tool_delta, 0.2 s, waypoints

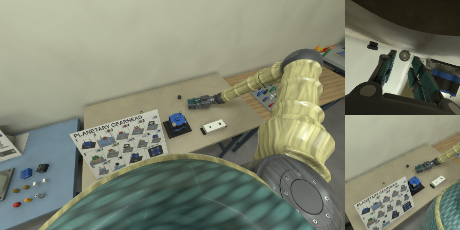R 138 756 665, -97 26 -1, 2 0 -100, 40. Base. Head -21 53. Camera 792, 0 80 60, 100 0 0

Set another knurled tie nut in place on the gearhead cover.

R499500501500504500500 B500500500
